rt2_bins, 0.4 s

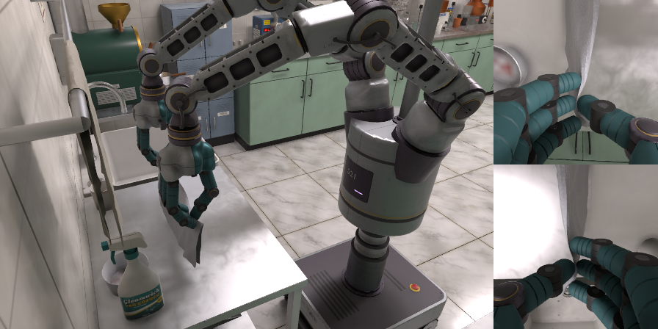R 848 -307 1041, 4 0 -100, 100 1 4, 0, tips 0 -16 232, 37 4 233, 0 12 236, -37 0 233. L 849 67 1053, 5 1 -100, -100 0 -5, 0, tips 0 17 231, 37 -5 233, 0 -11 235, -37 -3 232. Camera 1034 856 1695, -36 -78 -52, -91 42 0

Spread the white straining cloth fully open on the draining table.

0 98 127 99 128 113 128 255 128 129 128 128 128 128 128 128 128 128 128 128 95 127 101 127 113 128 255 128 128 128 128 128 128 128 128 128 128 128 128
